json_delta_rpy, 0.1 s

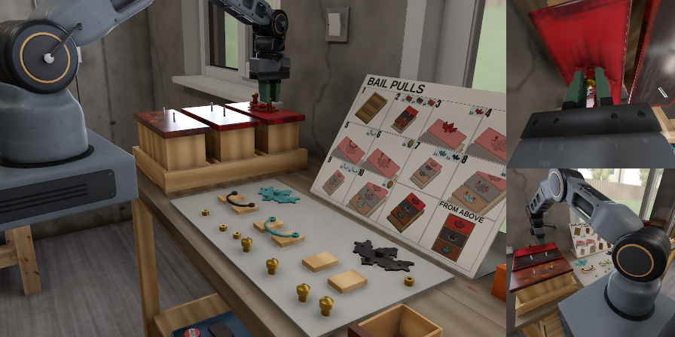R 647 113 187, 0 0 -100, -99 12 0, 17. Base. Camera -81 -795 376, 56 76 -32, 80 -60 0

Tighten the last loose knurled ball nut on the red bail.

{"arm": {"rotation": {"roll": 0.0, "pitch": 0.0, "yaw": -12.8}, "grip": 0.00}}
